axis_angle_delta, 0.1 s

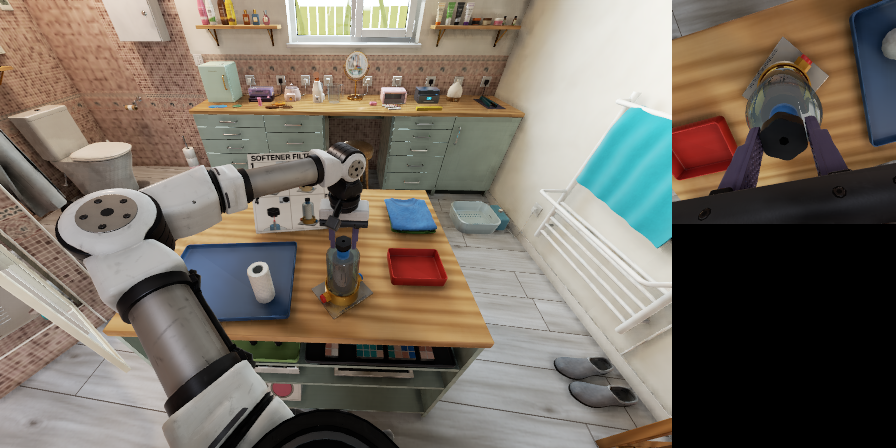R 706 -73 213, 0 0 -100, 17 99 0, 43. Base. Head -6 40. Camera 255 -8 659, 76 -8 -64, -10 -100 0

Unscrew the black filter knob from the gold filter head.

position: 0.0 0.0 0.1; rotation: 0.00 0.00 1.00 26.1; gripper: 3.3
base: 0.0 0.0 0.0
head: -0.1 0.0
